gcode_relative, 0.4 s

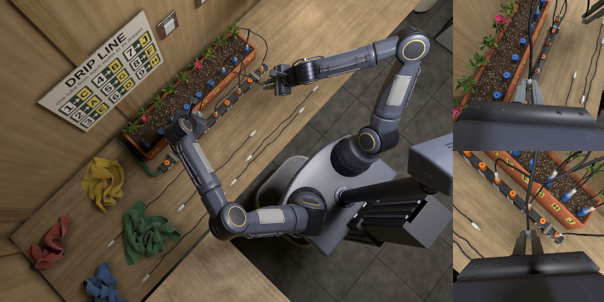R 514 -98 151, 48 23 -84, 71 -67 22, 11. L 609 197 214, 23 -51 -83, -95 -32 -7, 11. Base. Camera 275 393 1307, 14 -15 -98, -72 -69 0

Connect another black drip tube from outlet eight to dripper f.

T1 G91 G1 X11.1 Y-19.6 Z-3.6 A9.5 B-5.3 C-6.4 S0.0
T2 G91 G1 X29.8 Y-44.4 Z3.5 A-10.8 B-2.3 C2.7 S0.0
